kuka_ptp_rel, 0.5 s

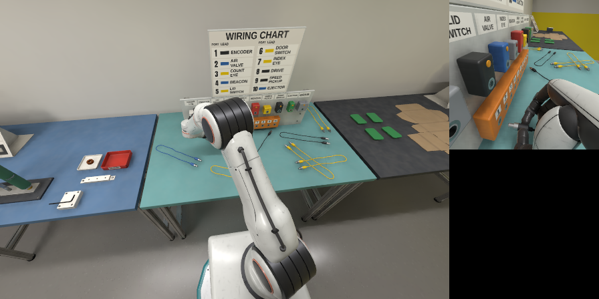R joints -22 43 92 -79 67 150, 749 72 884, 53 -5 -85, -9 -100 0, 0, tips 24 50 154, 26 80 156, 9 64 89, -14 60 80, -31 59 72. Torso joints 530. Base. Head -8 49. Camera 20 147 1594, 65 -9 -75, -14 -99 0

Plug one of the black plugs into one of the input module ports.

PTP_REL {A1 0.40, A2 0.42, A3 -0.94, A4 0.19, A5 -0.09, A6 0.08}
GRIP(0.0)
